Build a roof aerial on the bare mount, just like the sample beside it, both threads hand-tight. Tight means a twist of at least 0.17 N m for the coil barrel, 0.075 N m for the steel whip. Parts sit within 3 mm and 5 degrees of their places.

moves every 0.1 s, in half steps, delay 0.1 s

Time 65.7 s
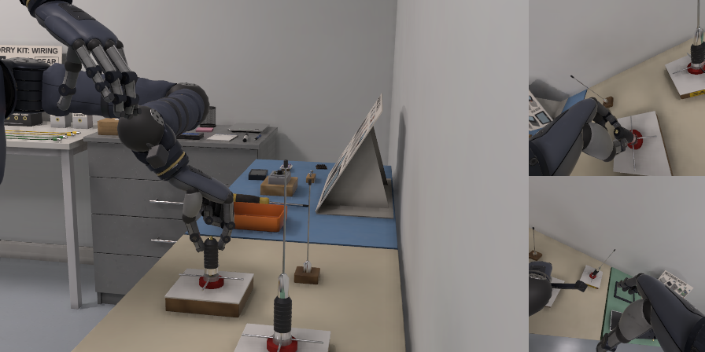C513 R444523460500600500589500455096t515488623i521606624m504606625r487607622l472604602e373499410 L478586498502600500402502483010t515471624i515437625m507455563r490457556l478458550e460537574

L500500500500574500500
L500500500500574500500
L502500499498574501500
L500500497498574501500e487490560
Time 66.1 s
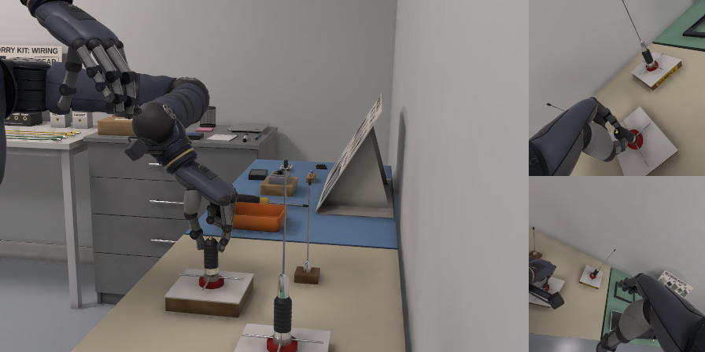C513 R444523460500600500589500455096t515488623i521606624m504606625r487607622l472604602e373499410 L478586498501600499407501536010t516471624i515437625m507455563r490457556l478458550e459535587

L499500498497574500500
L499500498498574501500
L499502498500574500500
L499502498500574500500
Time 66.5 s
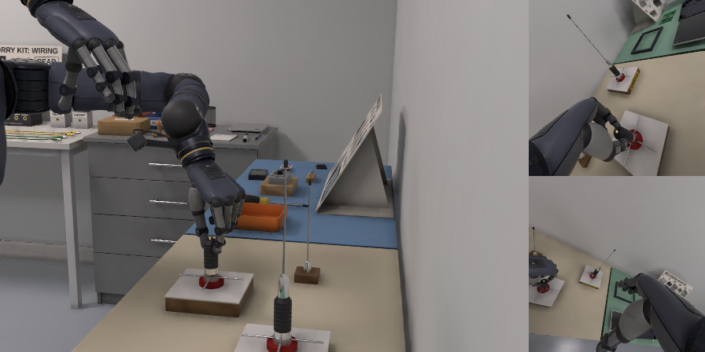C513 R444523460500600500589500455096t515488623i521606624m504606625r487607622l472604602e373499410 L478586498500600499440501580010t515471624i515437626m507455563r490457556l478458550e456534598

L499500498498574501500
L499500498498574501500
L499500498499574498500
L497500497499572498500
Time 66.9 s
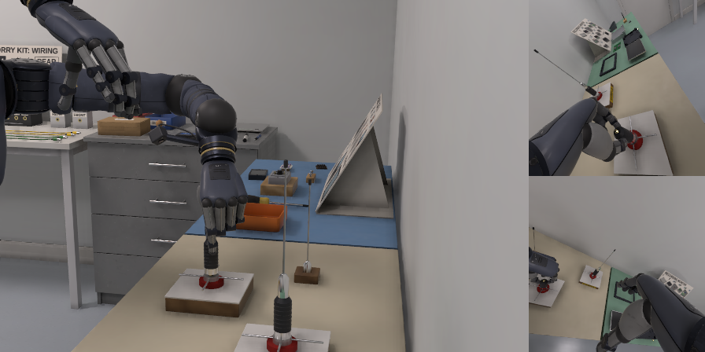C513 R444523460500600500589500455096t515488623i521606624m504606625r487607622l472604602e373499410 L478586498499600498490501600010t515471624i515437626m507455563r490457556l478458550e456535599

L497500497500560500500e509510467
L497500497500546500500
L497496500500526500500
L497492500
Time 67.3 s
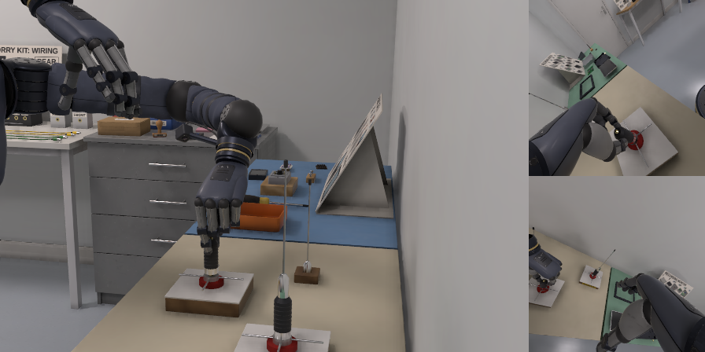C513 R444523460500600500589500455096t515488623i521606624m504606625r487607622l472604602e373499410 L478585498498600498530502595010t516471624i515438625m507455563r490457556l478458550e457537593

hold
L497492500
hold
hold
L497498500
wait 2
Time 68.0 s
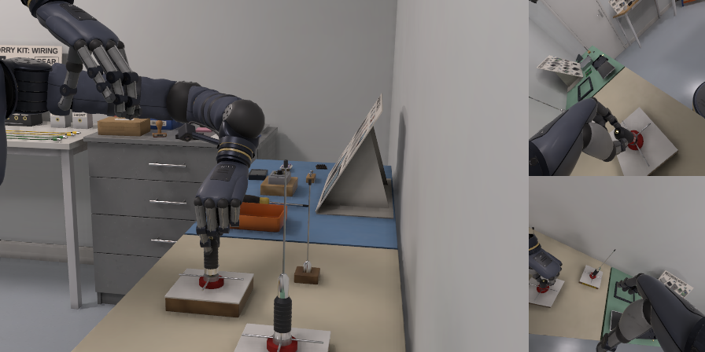C513 R444523460500600500589500455096t515488623i521606624m504606625r487607622l472604602e373499410 L478585498498600498531502595010t515471624i515437626m507455563r490457556l478458550e458538592

hold
L497496500503492500500t500491498i501509498
L499494498504478499500t500498500i500501500
L499494498509454498500t500501500i500499500
L499498498512432498500t501502500i500497500
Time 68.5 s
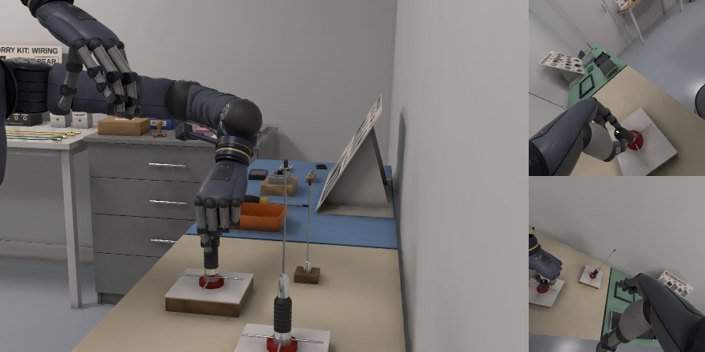C513 R444523460500600500589500455096t515488623i521606624m504606625r487607622l472604602e373499410 L478585498498600500524500597011t515472625i515437626m507455563r490457556l478458550e457537593

L500500497513420500500t501503500i500496500
L502504499514414501500t501506500i500493500m500501502r500501501l500501501
L504504499515408506500t500507500i500492500m500499504r500501502l501503503e506486479
L504504499515400508500t500504500m500502507r500502506l500501504
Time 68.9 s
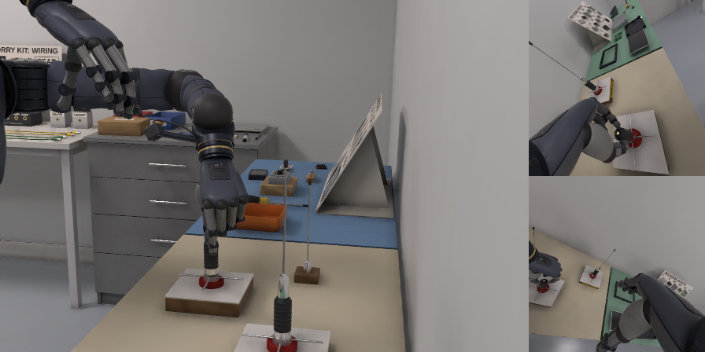C513 R444523460500600500589500455096t515488623i521606624m504606625r487607622l472604602e373499410 L478585498496600508469491595017t515476625i515433626m507455563r490457556l478458551e457531595

L504504499513394513500m500502508r500501504l501501503
L504504502511390514500m499501506r500502506l501500506
L504504505510386515500m499500504r500501505
L504504507507386518500
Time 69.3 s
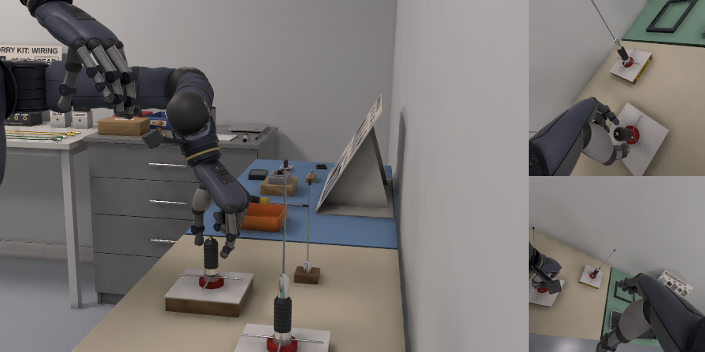C513 R444523460500600500589500455096t515488623i521606624m504606625r487607622l472604602e373499410 L479586498480598509413478545023t515480625i515427626m507457572r490459561l479461555e459530586

Re499500498 L502506509502386522500r500500502e504494455
L499506508497386521500r500500501e503492466
L498504510496394517500
L496504508495414512500
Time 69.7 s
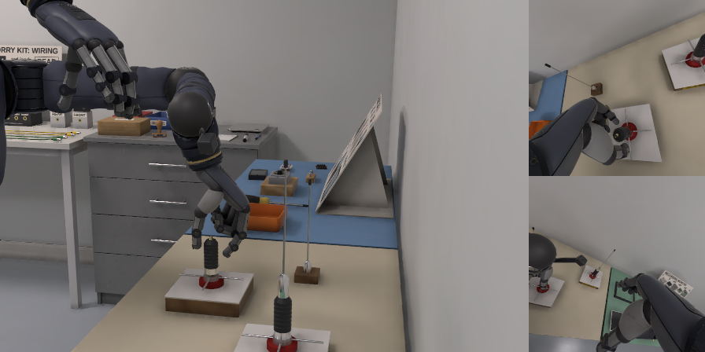C513 R444523460500600500589500455096t515488623i521606624m504606625r487607622l472604602e373499410 L479587498467593486413464466023t515480625i515426626m506457574r490460565l479460559e460530577

L497502505495440509500
L497502503498472504500
hold
L500500500500500500500
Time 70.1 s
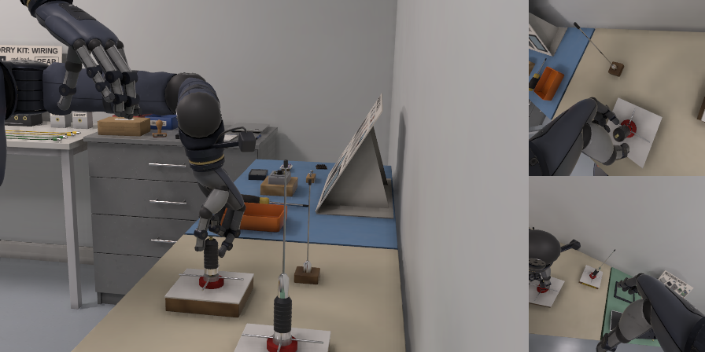C513 R444523460500600500589500455096t515488623i521606624m504606625r487607622l472604602e373499410 L478587499472591468440458432023t515480625i515426626m506457574r490460566l479460559e460532576

hold
Lt500493500i500507500
hold
Li500507499
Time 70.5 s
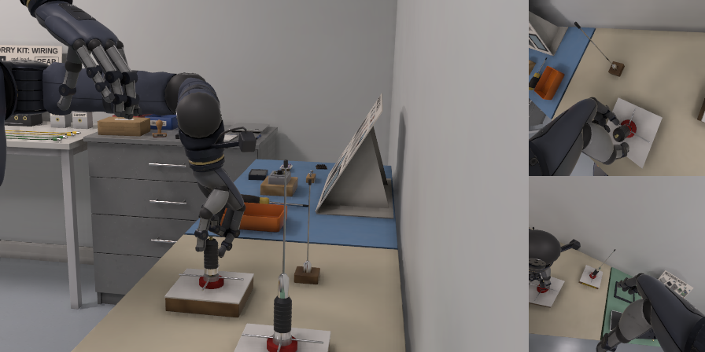C513 R444523460500600500589500455096t515488623i521606624m504606625r487607622l472604602e373499410 L478587499472591468440458432019t515477625i515429626m506457574r490460566l479460559e460532576

Lt500499499i500507499
Li500506500
Lt500497499i500501500
L500500500t500490498i501506498m500500499r500500499
Lt501483496i502512496m500500497r500500497l500500497
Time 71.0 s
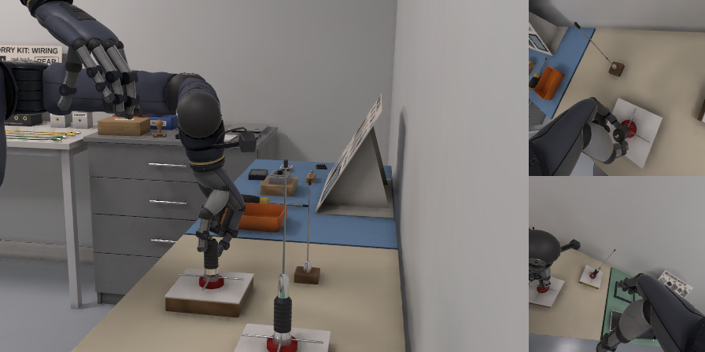C513 R444523460500600500589500455096t515488623i521606624m504606625r487607622l472604602e373499410 L479587499472591468440458432014t515475624i515435626m506457574r490460566l479460559e460532576

L500500500500508500500t501480495i502515495
L502500499500530500500t501482495i502515495m500500497r500500497
L505500496500558500500i502516495m500500497r500500497l501499498
L505500493498586501500m500500497l501499498e499494511
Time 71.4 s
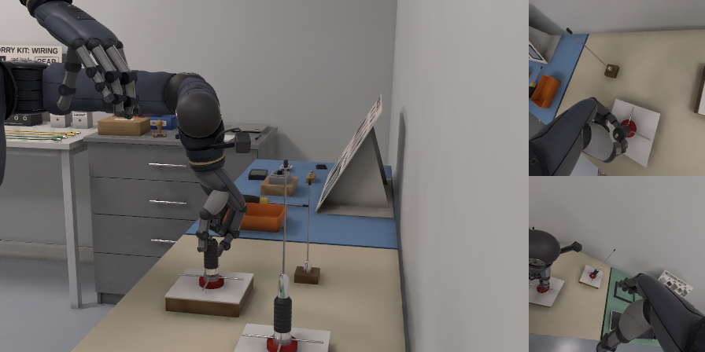C513 R444523460500600500589500455096t515488623i521606624m504606625r487607622l472604602e373499410 L478587499467591474430458442011t516472624i516436625m506457570r490460562l479460556e460532576

L505500491498604501500m500500497r500500497l500499498e499490514
L502500490500612500500e499494511
L500500490500614500500m500500497r500499497l500500498e499500508
L498500488498612501500e499502506
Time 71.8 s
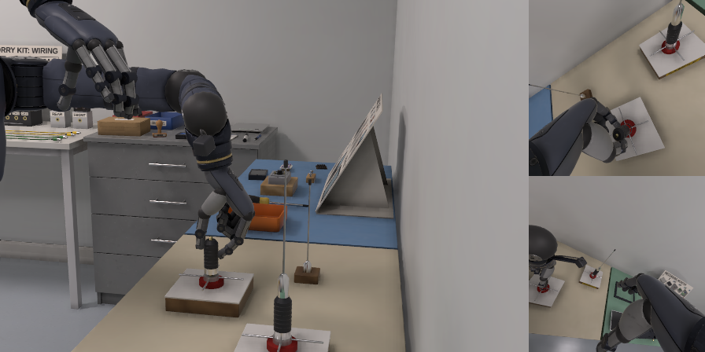C513 R444523460500600500589500455096t515488623i521606624m504606625r487607622l472604602e373498410 L479587498458591504410458508011t515472624i515436625m506456567r490460559l479459554e460531578

L495500488498612501500m500500497r500499498l500499498e500504500
L492500491500614500500e501504494
L491500492500614500500
L489500493498612501500m500499499r500499499l500500499
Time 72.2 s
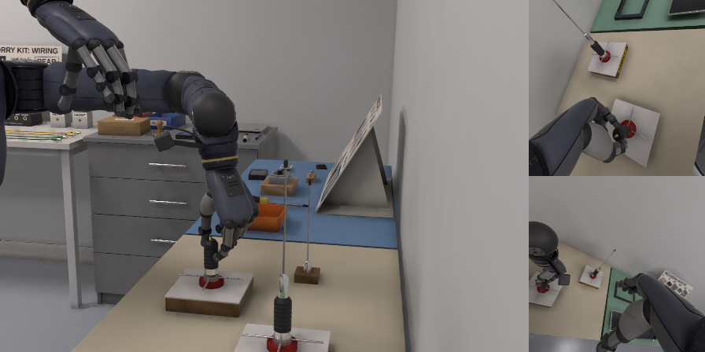C513 R444523460500600500589500455096t515488623i521606624m504606625r487607622l472604602e373499410 L479587497475591534446458573011t515472624i515436625m506456564r490459557l478458552e460531577

L488500495498612501500
L487500497500614500500
L487500500502614499500e501504479
L487500503503614500500e501496479
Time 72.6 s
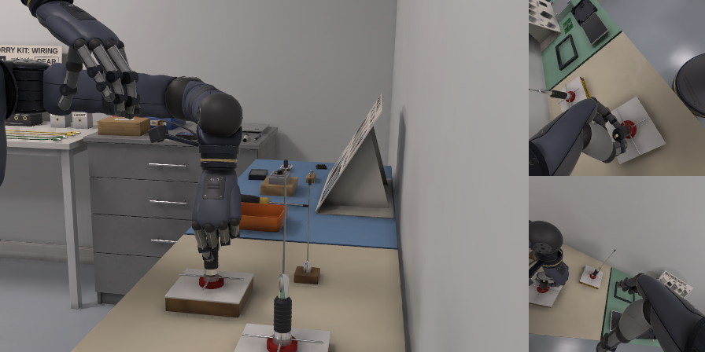C513 R444523460500600500589500455096t515488623i521606624m504606625r487607622l472604602e373499410 L478587497509591541518458589012t515473624i515436625m506456563r490458556l478458551e460534575

L488500505501614502500
L489500506501614502500
L491500508502614499500
L492500509502614499500e500496490
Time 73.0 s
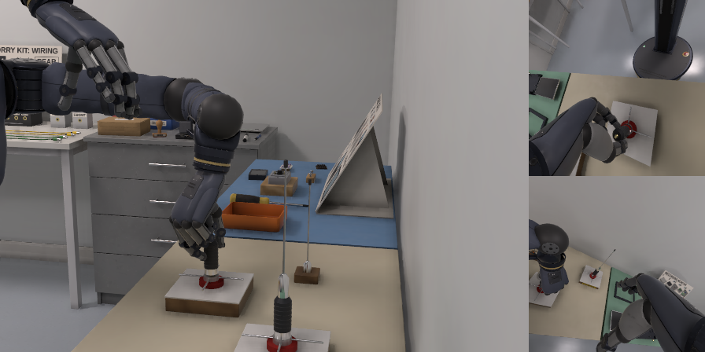C513 R444523460500600500589500455096t515488623i521606624m504606625r487607622l472604602e373499410 L477587497536591520579458545012t515473624i515437625m506456563r490458556l478458551e460534571

L495500512503612500500e501492489
L497500513503612500500e501492492
L500500513502614499500e500492500
L502500512502614499500e499492506
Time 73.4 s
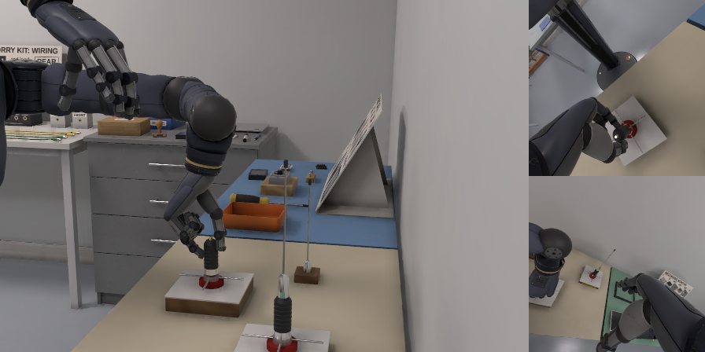C513 R444523459500600500589500455096t515488623i521606624m504606625r487607622l472604602e373499410 L477587498539591486586458471012t516473624i515437625m506456563r490458556l478458551e460533569

L503500510502606499500e501490504
L504500507502586499500
L504500505502560499500
L503498503502530499500
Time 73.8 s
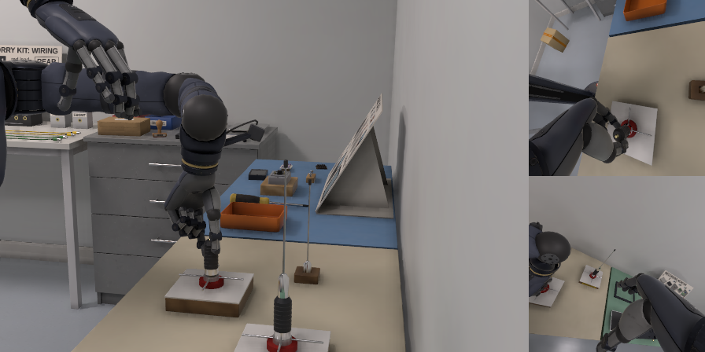C513 R444523460500600500589500455096t515488623i521606624m504606625r487607622l472604602e373499410 L477588499521591463547458422012t516473624i515437625m506456563r490458556l478458551e460532570

hold
hold
L498500501500490497500t500484496i502512496r499499500
L498500501499478498500t500493499i501505499r500499500
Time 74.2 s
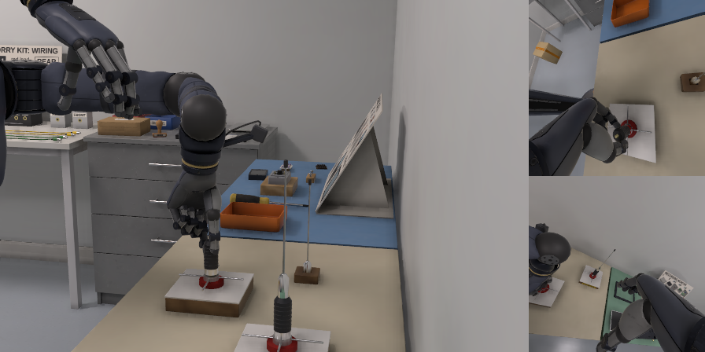C513 R444523460500600500589500455096t515488623i521606624m504606625r487607622l472604602e373499410 L477588499518591463541458419012t516473624i515437625m506456563r490458556l478458551e460531570

L496500498499456498500t500501500i500499500r500501500
L495500497500432500500t501502500i500498500r500501500
L493500495500410500500t502503500i500497500e499506496
L495500494500398500500t502503500i500496500e500500497
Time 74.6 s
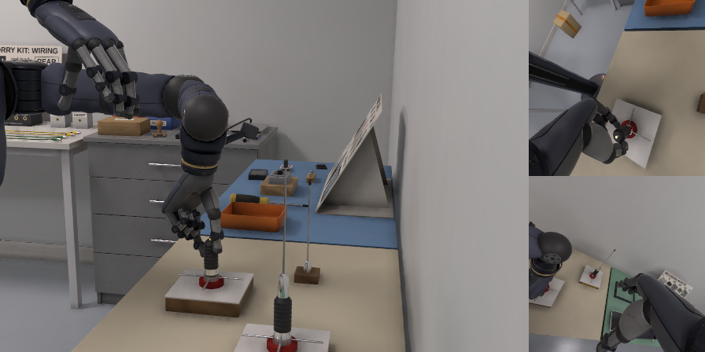C513 R444523460500600500589500455096t515488623i521606624m504606625r487607622l472604602e373499410 L477588498531591473569458441016t515476625i516435625m506456563r490458556l478458551e460533570

L498500491500392500500t501503500
L500498490499390498500t500501500i500497500m500501503r500500502l500501501
L500498490499390498500t499500499i500497500m500500506r500502503l501503503
L501500492500392500500m500502507r500501506l501502505
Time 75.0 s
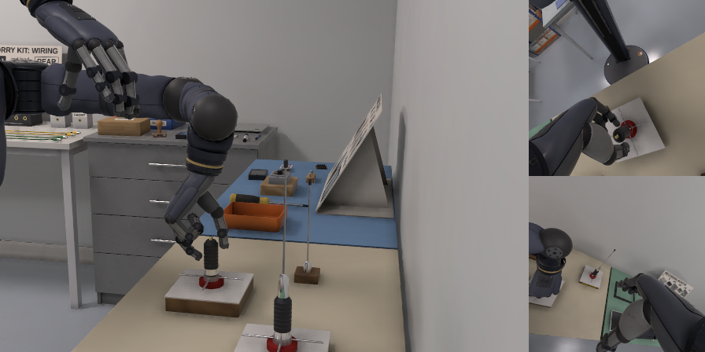C513 R444523460500600500589500455096t515488623i521606624m504606625r487607622l472604602e373499410 L477587498542591504590458509020t516479625i516431625m506456565r490458557l478459551e460534569

L504500492500392500500t499499500m500500506r500501504e500498510
L506500492500390500500m500500505r500500503e500492516
L509500495499390498500m500500502r500500502l500500502e501492517
L507500496499392498500i499500500m500500502r500500502
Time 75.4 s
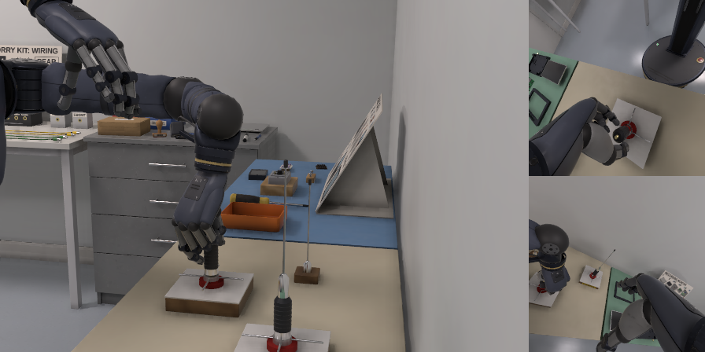C513 R444523460500600500589500455096t515488623i521606624m504606625r487607622l472604602e373499410 L477587497525591534555458572020t515478624i516429625m506457572r490460562l479461556e460534571

L509498498500392500500m500500502r500500502l500500502
L510498500498390501500r500500502
L508500501500390500500r500500502l501500502
L508500504500392500500e500488513
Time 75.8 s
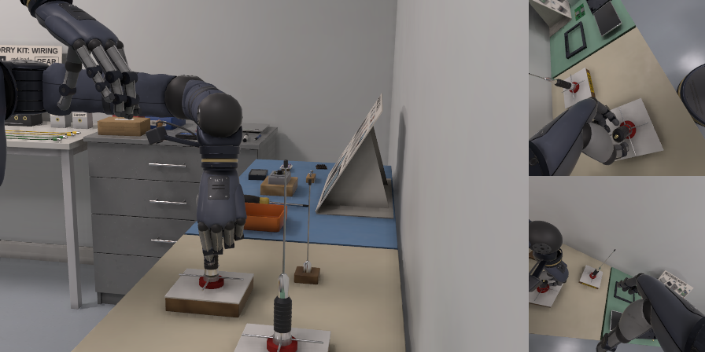C513 R444523460500600500589500455096t515488623i521606624m504606625r487607622l472604602e373499410 L478587497492591542485458589020t515478625i515429625m506457574r490460565l478461558e460533575

L508500506500392500500e500486510
L508500506499390498500e501490507
L505502509500390500500e499494508
L505498509500390500500
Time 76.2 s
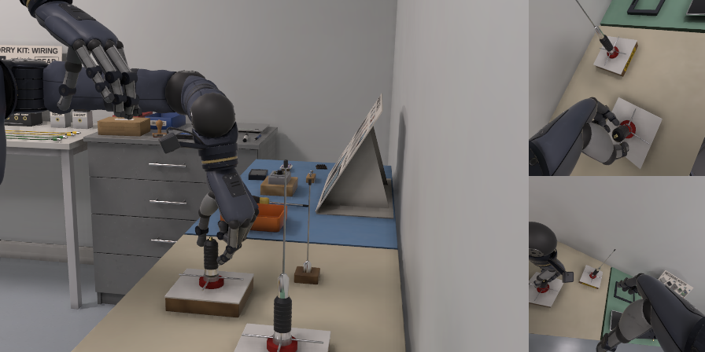C513 R444524460500600500589500455096t515488623i521606624m504606625r487607622l472604602e373499410 L479588498465591523425458550020t515478625i515429625m506457574r490460566l479461559e460531578

L502498509500390500500
L498502510500392500500
L496500508501392502500e501498492
L496500508501394502500e501496489
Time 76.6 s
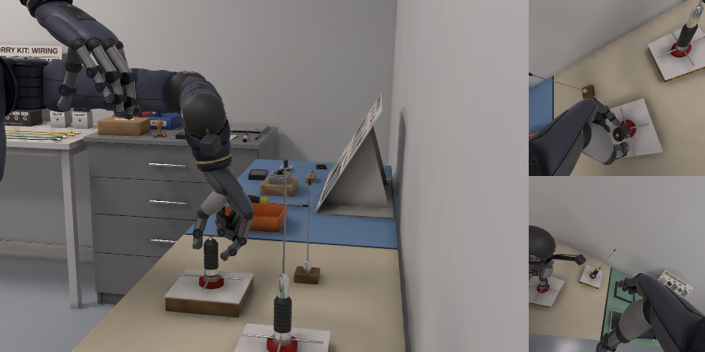C513 R444523460500600500589500455096t515488623i521606624m504606625r487607622l472604602e373498410 L479588499459590490412457480020t515478625i515429625m506457574r490460566l479461559e460532578

L497498505502410499500
L495498504502434499500
L497500503501464502500
hold
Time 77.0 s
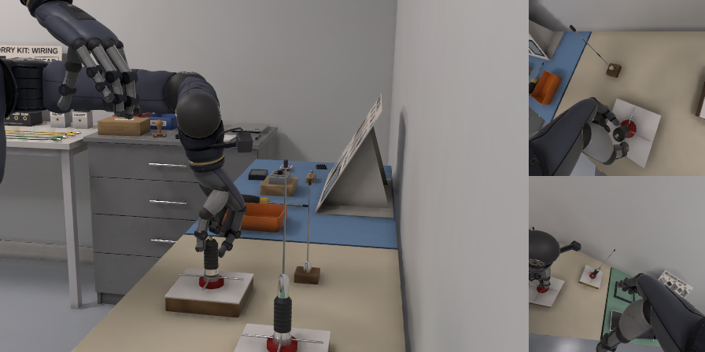C513 R444523460500600500589500455096t515488623i521606624m504606625r487607622l472604602e373499410 L478587499472591469438458434020t515478625i515429625m506457574r490460566l479461559e460532576

L500500500500498500500
L500500500
hold
Lt499495500i500503500
Li500504500
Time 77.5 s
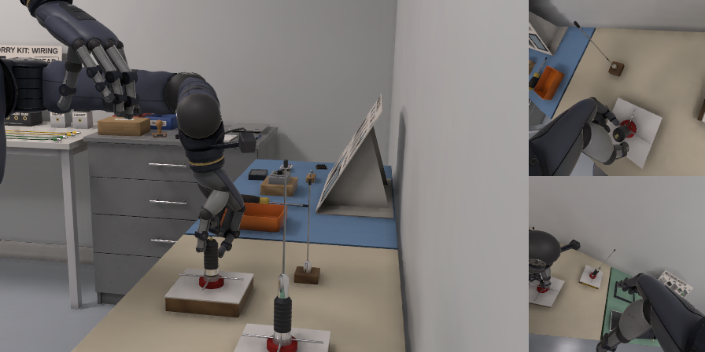C513 R444523460500600500589500455096t515488623i521606624m504606625r487607622l472604602e373499410 L478587499472591468440458432020t515478625i515429625m506457574r490460566l479461559e460532576

Lt500495500i500504500
Lt500500499i500504500
Li500504500
Li500504500
L500500500500504500500t500501500i500502500
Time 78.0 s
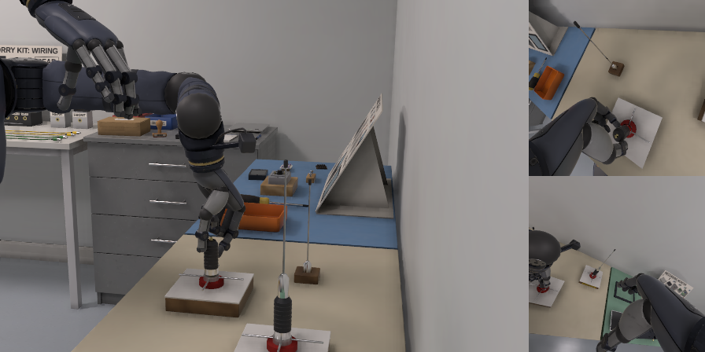C513 R444523460500600500589500455096t515488623i521606624m504606625r487607622l472604602e373499410 L478587499472591469440458432015t515475624i515434625m506457574r490460566l479461559e460532576

L502500499500524500500t501494499i501505498m500500499
L502500496500548500500t502487498i502511497m500500497r500500497l500500498
L504498492500578500500t501482496i502516495
L504498492500600500500t500484496m500500497r500500497l501500497e500490510
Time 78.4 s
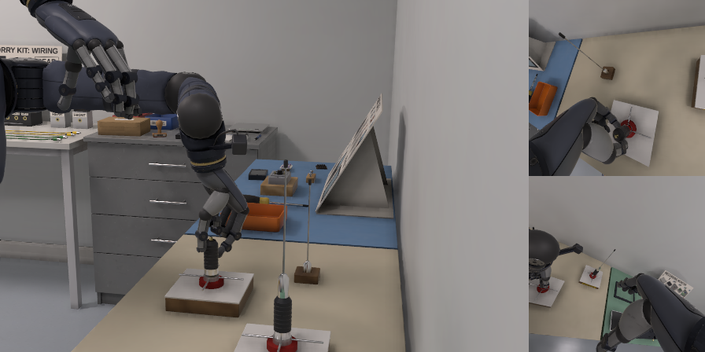C513 R444523460500600500589500455096t515488623i521606624m504606625r487607622l472604602e373499410 L479588499465591477425458450012t516473624i516436625m506457572r490460564l479461558e460532576

L502500490498610501500i502516495m500500497r500500497l501499497e499492514
L501500489498614501500i503516495m500500497r500500497e499498511
L498500488500614500500m500500497r500500497l500500498e500498503
L494500489500612500500t501484495m500500497r500500497l500500498
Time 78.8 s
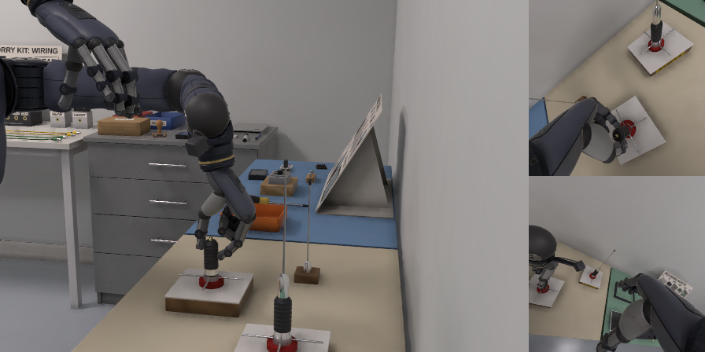C513 R444524460500600500589500455096t515488623i521606624m504606625r487607622l472604602e373498410 L479588498459591510412458521011t515473624i515437625m506457569r490460561l479460555e460530578

L492500491498612501500
L491500492498614501500m500500497r500499498l500499498
L489500493500614500500
L488500495500612500500e500502487
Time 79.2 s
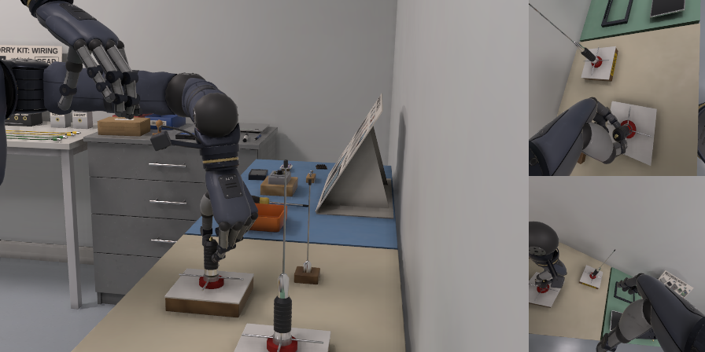C513 R444523460500600500589500455096t515488623i521606624m504606625r487607622l472604602e373499410 L479588497480591537457458580011t515473624i516436625m507457565r490459558l479460553e460532577

L487500497500612500500t502484496m500499498r499499498l500499499
L487500500501614502500
L487500503501614502500
L487500506501614502500i502515495m500499499r500498499
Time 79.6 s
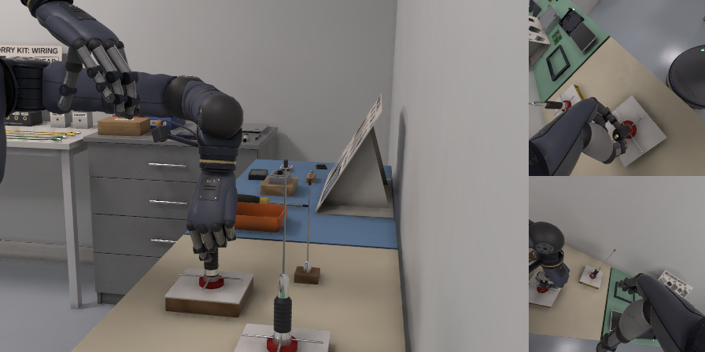C513 R444523460500600500589500455096t515488623i521606624m504606625r487607622l472604602e373498410 L478588497515591539531458585012t515473624i516437625m507456563r490458556l478459551e460533574

L488500507502614499500e500498487
L491498510502612499500e502494483
L493498511503612500500e500496487
L496500511503614500500e500496490
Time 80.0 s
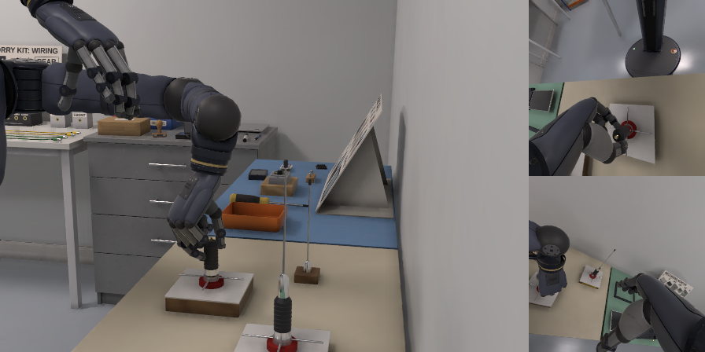C513 R444524460500600500589500455096t515488623i521606624m504606625r487607622l472604602e373499410 L477588497539591515584458533013t515474624i515437625m507455562r490457556l478459551e460534571

L497498513502614499500e501494492
L500498513500612500500e500494503
L502500512500612500500e502492499
L506498511502610499500e501490502
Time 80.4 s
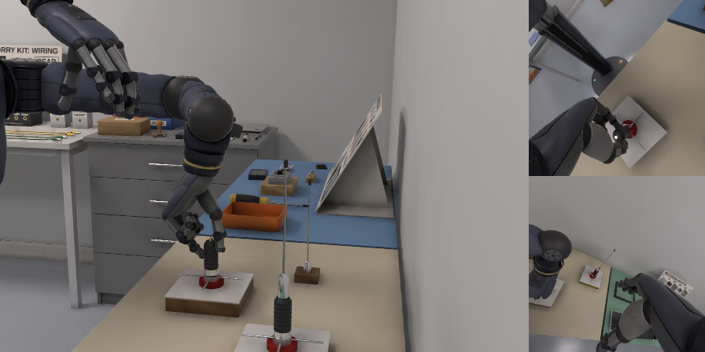C513 R444523460500600500589500455096t515488623i521606624m504606625r487607622l472604602e373499410 L477588498537591480581458459013t516474624i515438625m507455562r490457556l478459551e460533570

L506498508502592499500t500482495i502513496e499492508
L505498506502568499500e499494508
L503500503499538498500e501494502
hold
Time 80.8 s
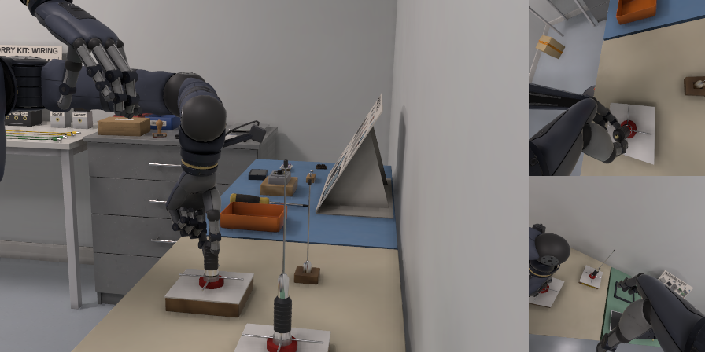C513 R444523459500600500589500455096t515488623i521606624m504606625r487607622l472604602e373498410 L477588499519591463542458420013t516474624i515437625m507455562r490457556l478459551e460532570

hold
hold
L498498501500490500500t500487497i502510497
L497498500500478500500t500496499i501504499
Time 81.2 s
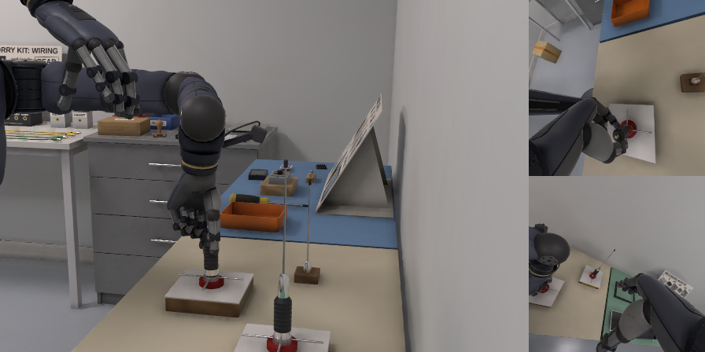C513 R444523460500600500589500455096t515488623i521606624m504606625r487607622l472604602e373499410 L477588499519591462541458419013t516474624i515437625m507455562r490457556l478459551e460531571

L496500498499456498500t500501500i500499500
L495500497499432498500t501502500i500498500
L493500495500412500500t501503500i499497500
L494500492500398500500t501503500i499496500e501502494
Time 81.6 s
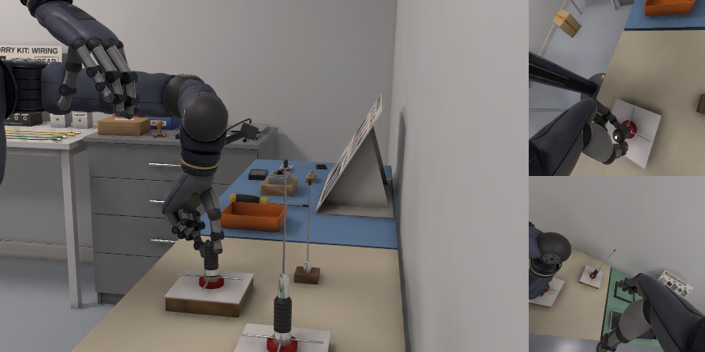C513 R444523460500600500589500455096t515488623i521606624m504606625r487607622l472604602e373499410 L477588499532591473569458441017t515477625i516435625m507455562r490457556l478459551e460533570

L498500491500392500500
L500498490499390498500i500497500m500501502r500501501l500501501
L500498490499390498500t500499500i500497500m500501506r500501502l500501504
L502500490500392500500t500499500r500502506l500501503e499502508
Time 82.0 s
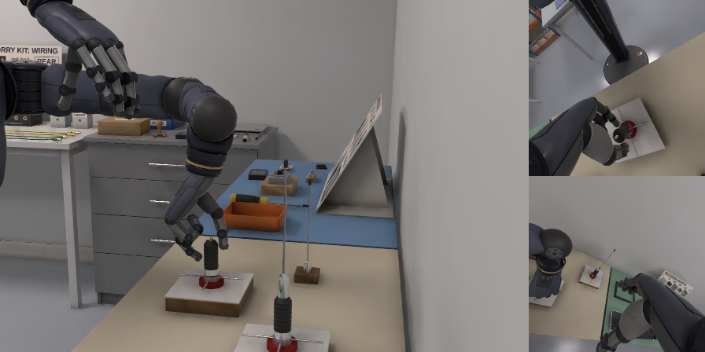C513 R444523460500600500589500455096t515488623i521606624m504606625r487607622l472604602e373499410 L477588498542591504590458509020t515479624i515431625m507455563r490457556l478459552e460534569

L504500492498392501500m500500506r500501504l501501506e500496513
L506500492500390500500m500500506r500501506
L509500495500390500500r500501505l501501504
L507500496499392498500m500501503r500501503
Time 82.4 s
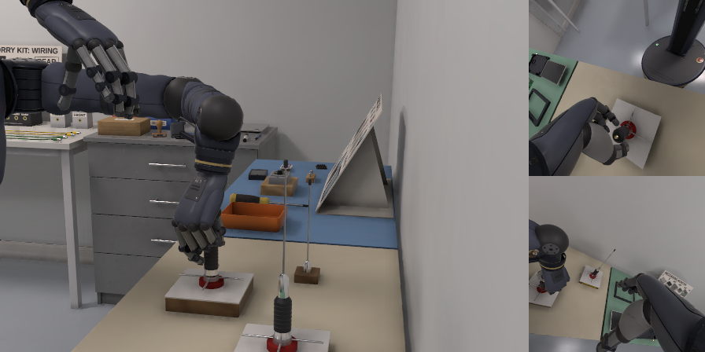C513 R444523460500600500589500455096t515488623i521606624m504606625r487607622l472604602e373499410 L477588497525590534555457572020t516478624i515429625m507456572r490459563l479461558e460534571

L509500498499392498500m500500502r500500502e501492517
L510500500500390500500e499488521
L508498501500390500500e500492516
L508498504500390500500
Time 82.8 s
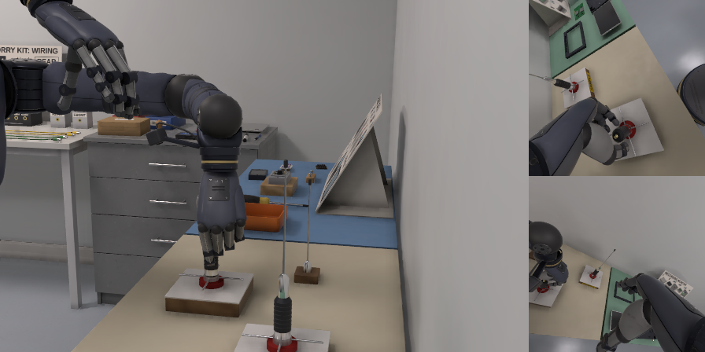C513 R444523460500600500589500455096t515488623i521606624m504606625r487607622l472604602e373499410 L478588497493590542485457589020t516478624i515429625m507456574r490460566l479461559e460533575

L508500506500392500500
L506500508500392500500e501490507
L506500508500390500500e499488508
L505498509502390499500e500494503
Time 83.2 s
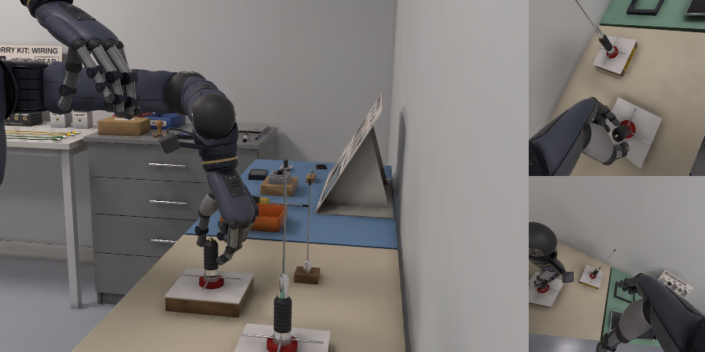C513 R444524460500600500589500455096t515488623i521606624m504606625r487607622l472604602e373499410 L479588498464590524425457551020t516478624i515429625m507456574r490460566l479461559e460532578

L502500509500390500500e500496500
L498502510500390500500e500500497
L498498510502392499500e501500489
L496500508500394500500e501502486
